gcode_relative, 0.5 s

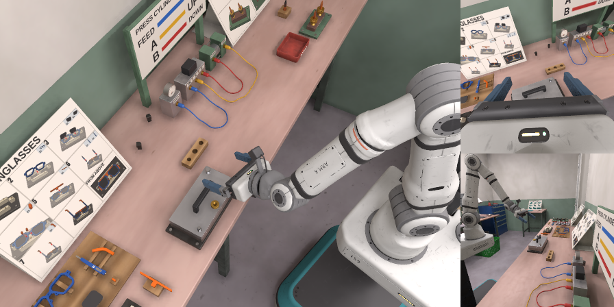R 290 -418 235, 5 -88 -48, -100 -1 -8, 110. Base. Camera 692 -7 1177, -40 -38 -83, -69 73 0

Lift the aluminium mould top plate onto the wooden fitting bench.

G91 G1 X33.2 Y-11.7 Z-97.6 A17.0 B4.0 C12.4 S110.0
